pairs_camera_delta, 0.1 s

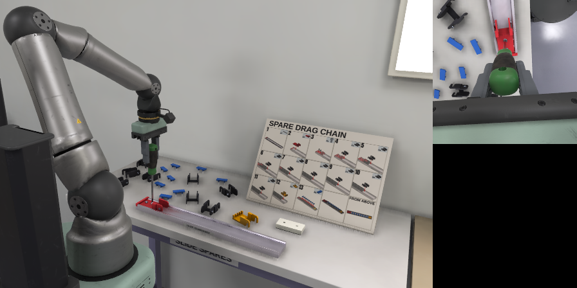R -207 42 1150, -2 94 33, -53 27 -80, 32. Base. Camera 603, 2 -95 -32

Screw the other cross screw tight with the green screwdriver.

position x=+0 y=+2 z=+1 grip=-9 | base forward=+0 left=+0 turn_left=+0.0
